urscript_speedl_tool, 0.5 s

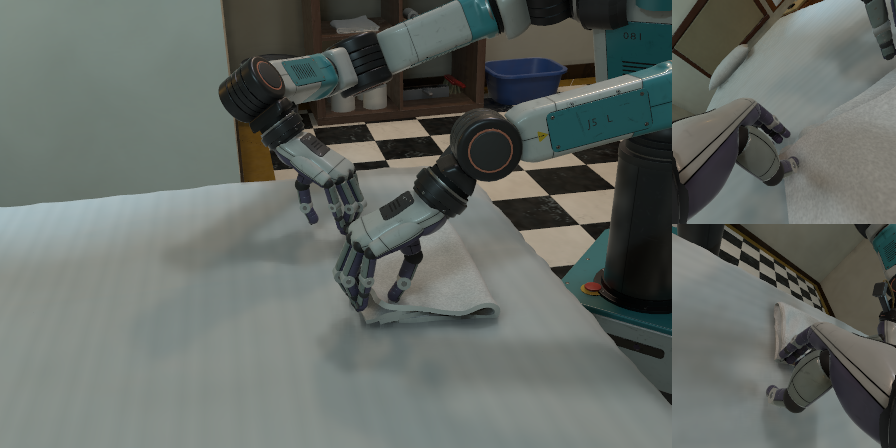R -28 461 990, 0 100 0, 93 0 -38, 46, tips 15 17 122, 21 78 123, 4 78 123, -13 78 120, -27 80 107. L 25 455 763, -10 99 -2, 99 10 12, 32, tips 15 -25 122, 21 -71 124, 4 -71 123, -12 -70 119, -28 -70 108. Camera 490, -2 43 90, 100 5 0

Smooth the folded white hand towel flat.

speedl(in_tool([0.000, 0.000, 0.000, 0.00, 0.00, 0.00]), a=5) # right
rq_move(129) # right
set_thumb([0.000, 0.000, 0.000]) # right
set_index([0.000, 0.000, 0.000]) # right
set_middle([0.000, 0.000, 0.000]) # right
set_ring([0.000, 0.000, 0.000]) # right
set_little([0.000, 0.000, 0.000]) # right
speedl(in_tool([-0.013, -0.031, 0.004, 0.06, 0.00, 0.00]), a=5) # left
rq_move(151) # left
set_thumb([0.000, 0.000, 0.000]) # left
set_index([0.000, 0.003, 0.000]) # left
set_middle([0.000, 0.000, 0.000]) # left
set_ring([0.000, -0.005, 0.000]) # left
set_little([-0.002, -0.004, -0.002]) # left
